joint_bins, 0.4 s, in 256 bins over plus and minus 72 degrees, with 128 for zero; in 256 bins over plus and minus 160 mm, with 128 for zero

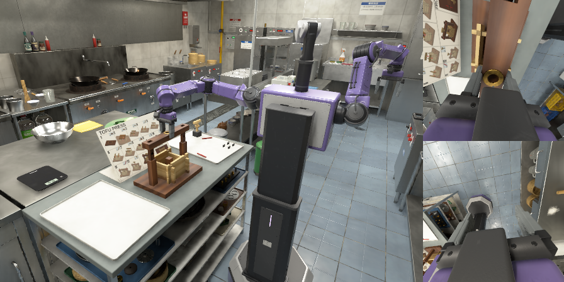R joints 153 -8 -29 77 50 -99 4, 528 -363 458, 0 0 -100, 0 -100 0, 94. L joints 138 82 -139 95 120 -111 -145, -266 567 266, 0 0 -100, -1 -100 0, 48. Torso joints 840. Base. Camera -1225 -269 805, 78 46 -42, 52 -86 2

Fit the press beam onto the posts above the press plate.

128 128 128 129 128 129 127 255 119 129 138 128 129 130 127 102 130 128 128 128
